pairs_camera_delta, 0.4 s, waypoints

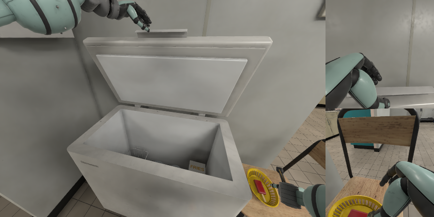R 600 397 581, 16 41 90, 96 14 -24, 42, tips 15 7 124, 15 86 125, 6 43 74, -10 40 66. L -64 -362 503, 75 36 55, -7 87 -48, 41, tips 15 -16 124, 18 -74 124, 4 -71 124, -12 -74 121. Camera 1298, 0 -86 -52

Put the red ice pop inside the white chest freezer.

R: position x=+0 y=+0 z=+0 thumb thumb_x=+0 thumb_y=+1 thumb_z=+0 index index_x=+0 index_y=-1 index_z=+0 middle middle_x=+0 middle_y=+0 middle_z=+0 ring ring_x=+0 ring_y=+0 ring_z=+0 | L: position x=-29 y=+38 z=-86 rotation rx=-0.1 ry=+0.0 rz=+0.2 grip=+11 thumb thumb_x=+0 thumb_y=+3 thumb_z=+1 index index_x=+3 index_y=-6 index_z=+1 middle middle_x=+0 middle_y=-9 middle_z=+1 ring ring_x=-1 ring_y=-7 ring_z=+0
